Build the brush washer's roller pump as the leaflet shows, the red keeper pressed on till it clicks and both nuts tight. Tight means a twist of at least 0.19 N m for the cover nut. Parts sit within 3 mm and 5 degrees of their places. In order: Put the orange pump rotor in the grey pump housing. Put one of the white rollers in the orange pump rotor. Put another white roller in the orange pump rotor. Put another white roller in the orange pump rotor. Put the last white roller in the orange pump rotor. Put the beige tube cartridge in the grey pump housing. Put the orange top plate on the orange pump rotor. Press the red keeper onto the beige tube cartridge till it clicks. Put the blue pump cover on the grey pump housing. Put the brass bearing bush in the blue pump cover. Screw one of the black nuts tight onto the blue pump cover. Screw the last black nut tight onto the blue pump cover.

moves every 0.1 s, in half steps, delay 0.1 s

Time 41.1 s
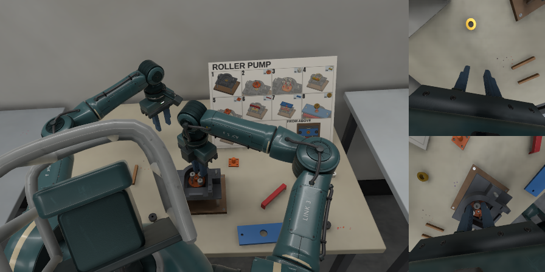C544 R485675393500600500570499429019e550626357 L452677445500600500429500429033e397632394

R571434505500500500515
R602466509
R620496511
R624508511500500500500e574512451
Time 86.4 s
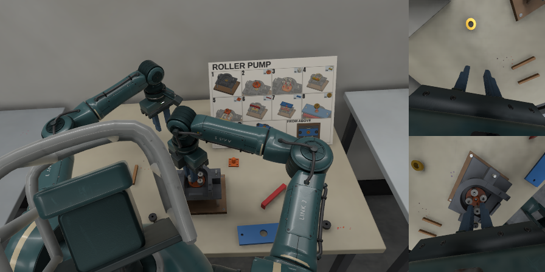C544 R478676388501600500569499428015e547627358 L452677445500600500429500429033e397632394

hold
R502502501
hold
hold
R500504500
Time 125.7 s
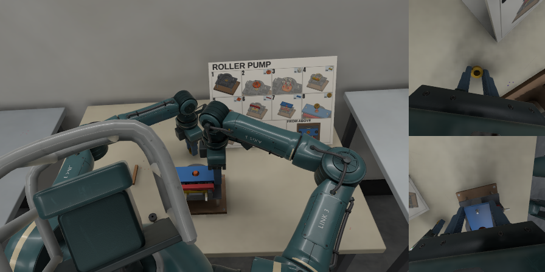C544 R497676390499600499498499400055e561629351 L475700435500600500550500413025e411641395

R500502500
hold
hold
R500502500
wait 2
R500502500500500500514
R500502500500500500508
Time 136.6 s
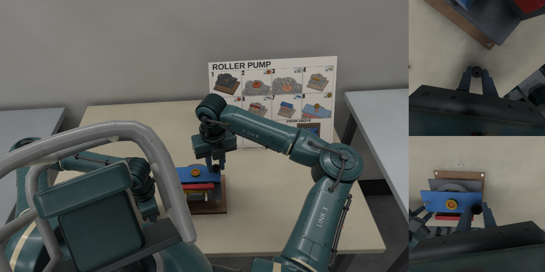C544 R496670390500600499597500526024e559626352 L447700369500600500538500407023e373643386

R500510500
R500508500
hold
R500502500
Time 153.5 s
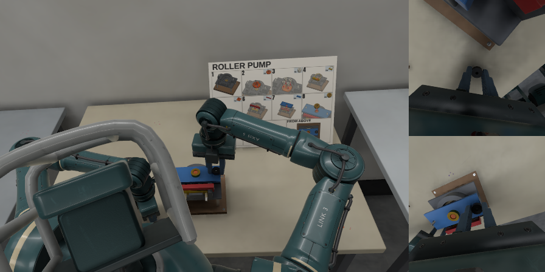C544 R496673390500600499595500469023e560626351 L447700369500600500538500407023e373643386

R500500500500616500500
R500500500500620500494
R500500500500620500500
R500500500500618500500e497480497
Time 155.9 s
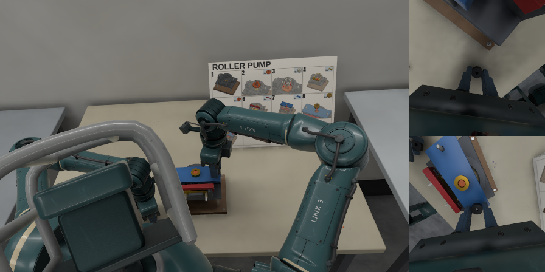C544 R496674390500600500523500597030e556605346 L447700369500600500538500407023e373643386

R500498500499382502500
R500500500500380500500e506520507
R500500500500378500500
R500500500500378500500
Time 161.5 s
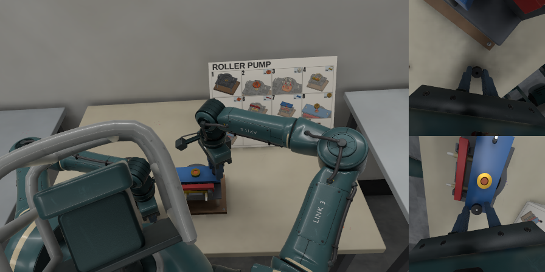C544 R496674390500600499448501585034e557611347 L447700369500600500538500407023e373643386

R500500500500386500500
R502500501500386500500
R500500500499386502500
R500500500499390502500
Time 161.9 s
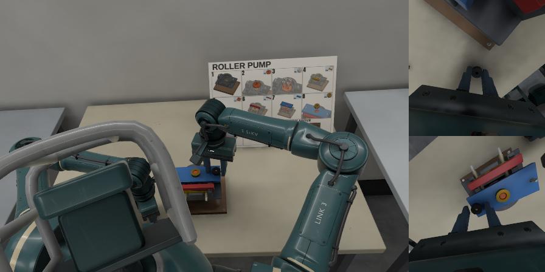C544 R496674390500600499402501519034e558615349 L447700369500600500538500407023e373643386

R500500500500388500500e500512504
R500500500500388500500
R500500500500388500500
R502500501500396500500
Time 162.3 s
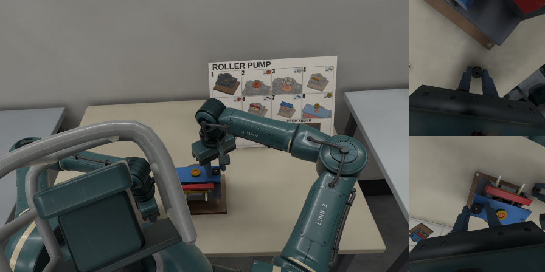C544 R496674390500600499419500441034e559618350 L446700369500600500538500407023e373643386

R500500500500432500500
hold
hold
hold
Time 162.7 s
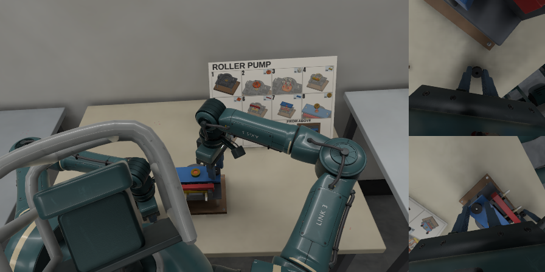C544 R496674390501600499449500414034e559621350 L447700369500600500538500407023e373643386

R500500500500504500465
R500500500500512500500
R500500500500532500500
R500500500500552500500
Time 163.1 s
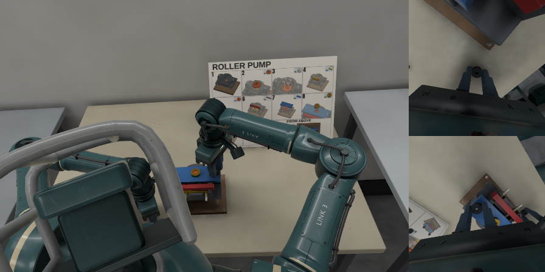C544 R496674390501600499439500420024e559621350 L447700369500600500538500407023e373643386

R500500500500562500500
R501500498500562500500
R499500497500560500500
R499500497500556500500e500486496
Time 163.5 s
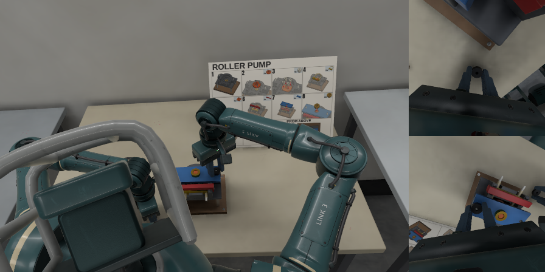C544 R496674390500600499413500450023e559619350 L447700369500600500538500407023e373643386

R499502497500554500500
R499502497500554500500
R499502497500556500500
R499502497500552500500
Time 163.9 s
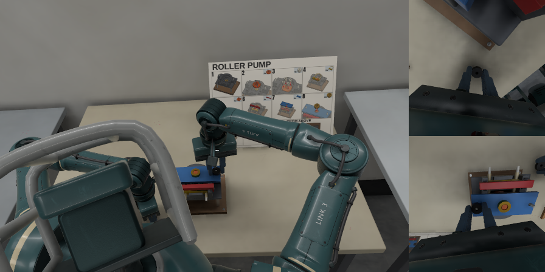C544 R496674390500600499400500493023e559617349 L447700369500600500538500407023e373643386

R499502497500540500500
R499502497500528500500
R500500500500492500500
hold
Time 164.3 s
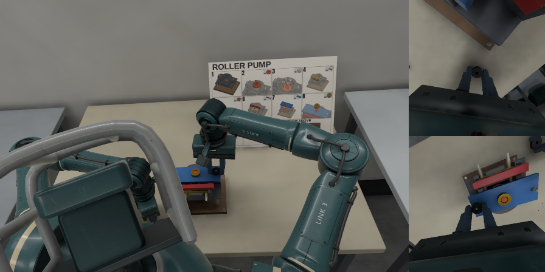C544 R496674390500600500401500512023e559616349 L447700369500600500538500407023e373643386

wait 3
R500500500500500500500
R500500500500504500500
R500500500500506500500
R500500500500508500500
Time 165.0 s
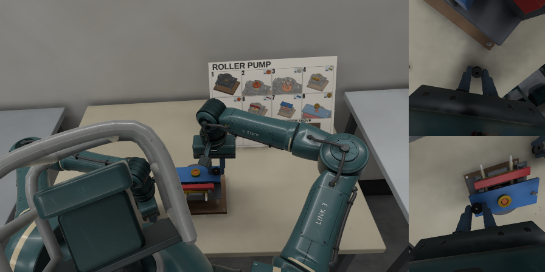C544 R496674390500600500400500506023e559616349 L447700369500600500538500407023e373643386

hold
hold
R500500500500504500515
R500500500500504500512
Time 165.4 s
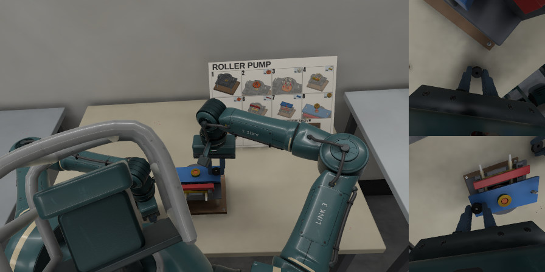C544 R496674390500600500400500508024e559616349 L447700369500600500538500407023e373643386

hold
hold
R500496500 L500496500
R504478500 L500476500
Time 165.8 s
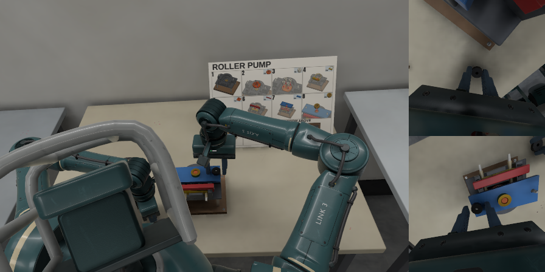C544 R496674390500600500400500509035e559616349 L447700369500600500538500407023e373643386

R515462501 L500450500
R548472508500498500500 L501418498
R583496512 L501394498500496500500
R601520515500498500500 L501400498500470500500
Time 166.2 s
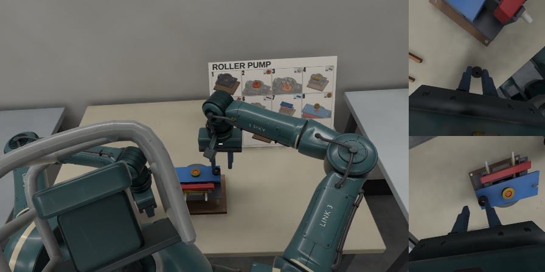C544 R503668391500600500400500509035e561614346 L446687369500600500538500407023e373638386

R599532514 L501420498500440500500
R593534514500496500500 L503436503498422499500e507452494
R585530513 L509446510498416499500
R563524509 L519456518500412500500
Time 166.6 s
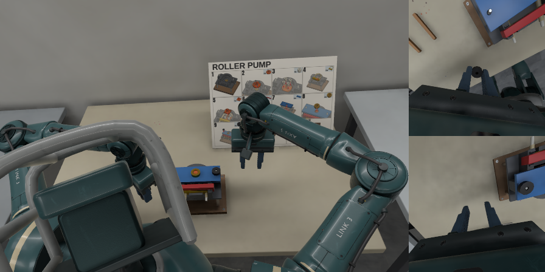C544 R524674394500600499400500507035e573620339 L447670370500600500574500433023e374627385

R538514506 L528468528500410500500
R518506503 L534480534500410500500
L536492539500412500500
L538498540501412498500e530478505
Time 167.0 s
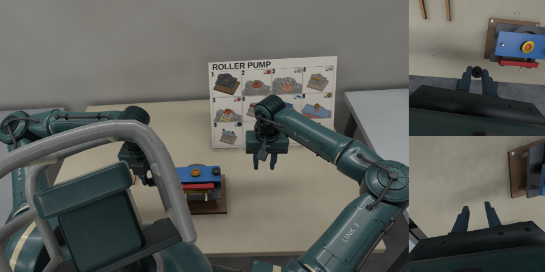C544 R532677395500600500400500507035e577622335 L454664377499600499600501501023e381620387

L538500540501412498500
L539498538501412498500
L537502538501418498500
L529512530501446498500
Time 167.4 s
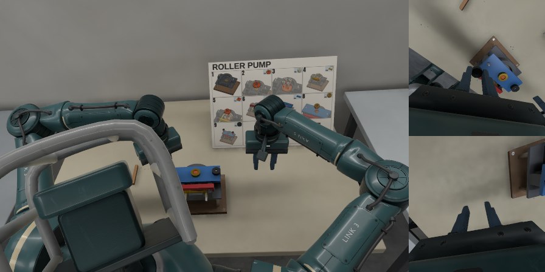C544 R531677395500600500400500507035e577622335 L462664386500600499580501560023e388616388

L520520520500474500500
L513520511500490500500
L508514507
L504508506
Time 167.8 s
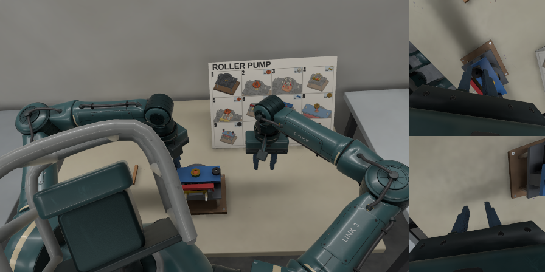C544 R531677395500600500400500507035e577622335 L466668389500600499571501570023e390617389

L501506503
L500502500500498500500
hold
hold
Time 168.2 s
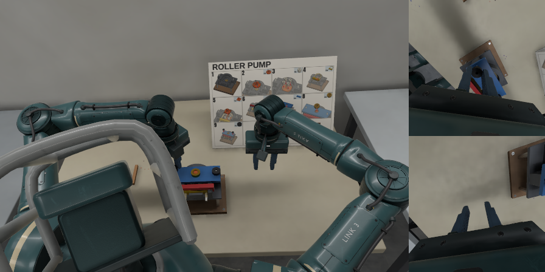C544 R531677395500600500400500507035e577622335 L466669389500600499571501571023e391618389

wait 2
L500502500
L502506501
L502510501
L502512501
L500512500
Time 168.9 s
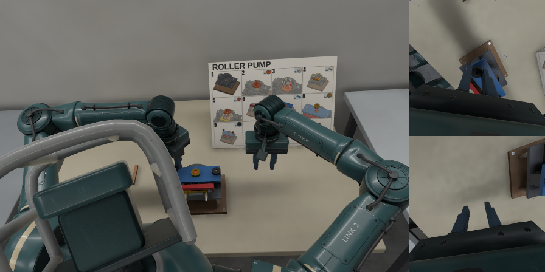C544 R531677395500600500400500507035e577622335 L466670389500600499571501571023e391618390

L500510500
L500508500
L500506500
L500504500
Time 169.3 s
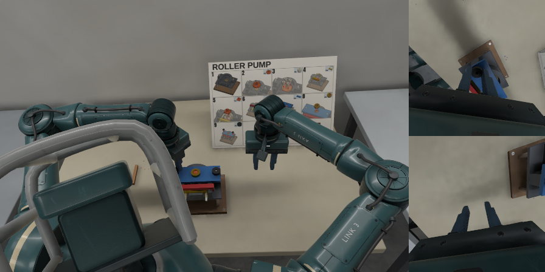C544 R531677395500600500400500507035e577622335 L466672389500600499571501571023e391619390

L500502500
hold
hold
L500500500500550500504e500502500
L500500500500598500500
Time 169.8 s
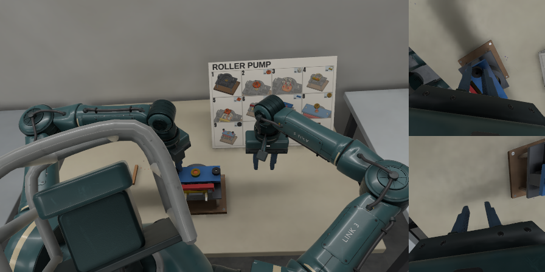C544 R531677395500600500400500507035e577622335 L466673389500600499571501571023e391619390

L498500499500618500500
L498500499501622498500e499516504
L497500501500620500500
L497502501500620500500
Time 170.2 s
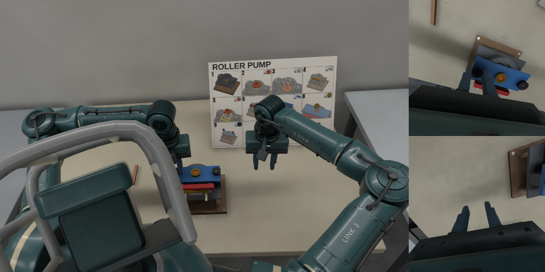C544 R531677395500600500400500507035e577622335 L466673389500600499600500499023e391622391

L497502501500620500500e497514503
L497500501500622500500
L497500501500620500500
L497500501500620500500
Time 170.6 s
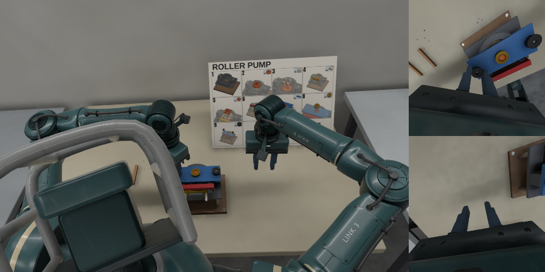C544 R532677395500600500400500507035e577622335 L466673389500600499563499422023e391626391

L497502501500620500500e501514503
L499502504500622500500
L499502504500620500500
L499502504500620500500e499512502
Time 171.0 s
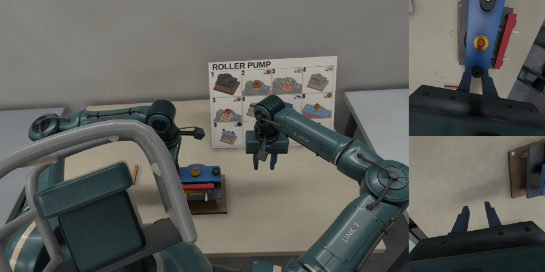C544 R531677395500600500400500507035e577622335 L466673389500600499479499402023e391629392

L499502504500620500500
L499502504500620500500
L499502502500620500500e504508501
L499502502500622500500
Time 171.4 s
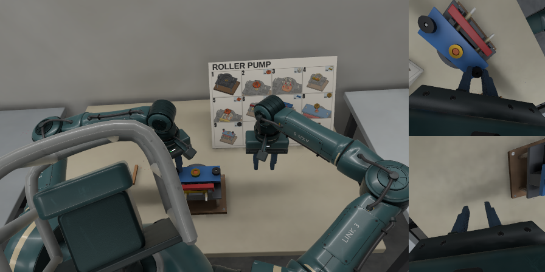C544 R531677395500600500400500507035e577622335 L466673389500600499407500464023e392632393

L499502502501622498500
L499502502501620498500e494492498
L499502502500620500500e499482497
L499502502500622500500
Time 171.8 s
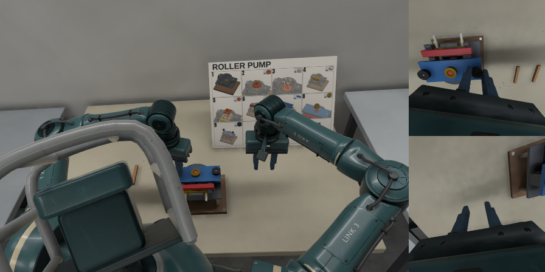C544 R531677395500600500400500507035e577622335 L466673389500600499414501550023e392631393

L499502502500622500500
L500502500500614500500e504508501
L499502502501570498500
L499502502501518498515
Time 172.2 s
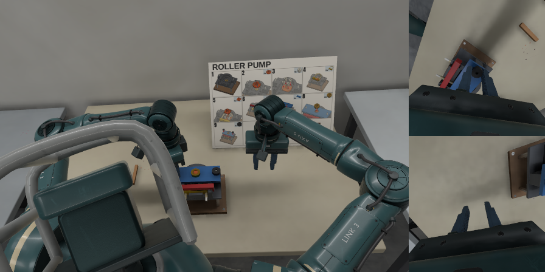C544 R531677395500600500400500507035e577622335 L466673389500600499472501596023e393633393

L499500502500454500512
L500500500500406500500
L500500500500382500500e501486498
L500500500500380500500
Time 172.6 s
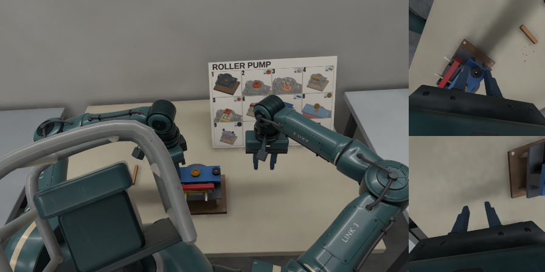C544 R531677395500600500400500507035e577622335 L466673389500600499442501581035e392632393

L500500500500376500500
L500500500500376500500e497484497
L500500500500380500500
L500500500500380500500
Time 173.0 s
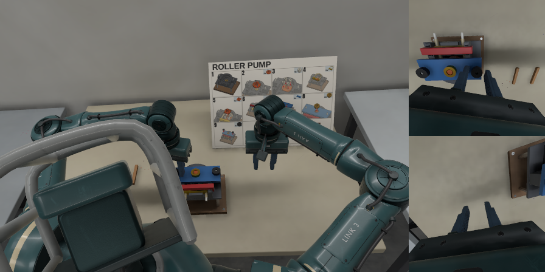C544 R531677395500600499400500507035e577622335 L466673389500600500401500515035e392630392

L500500500500378500500
L498500499500378500500e497484497
L500500500500376500500
L500498500500378500500
